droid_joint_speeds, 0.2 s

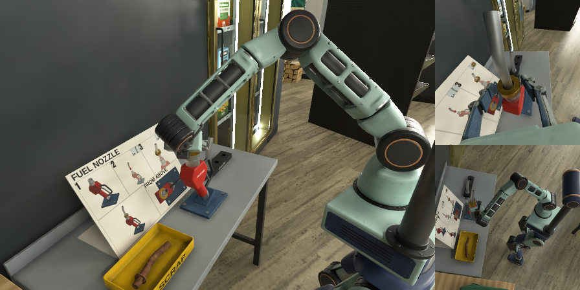R joints -27 46 38 93 101 -89 136, 521 277 286, 61 -55 -57, -67 -75 0, 73. Torso joints 380. Camera -152 719 720, 68 -56 -47, -64 -77 0

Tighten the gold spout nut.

[0.64, -0.86, 0.18, 1.62, -1.07, 1.48, -0.13, 0.47, 0.000]
